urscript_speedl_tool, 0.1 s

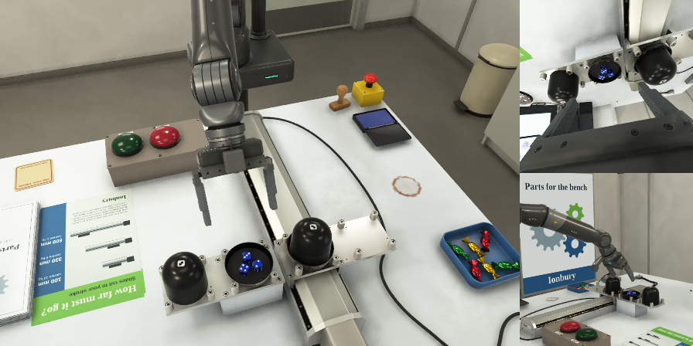R -34 571 464, 17 82 -55, 95 0 30, 110. Camera 757, 0 72 70, 100 0 0

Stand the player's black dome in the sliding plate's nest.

speedl(in_tool([-0.002, 0.233, -0.003, 0.00, 0.00, 0.00]), a=5)
rq_move(0)
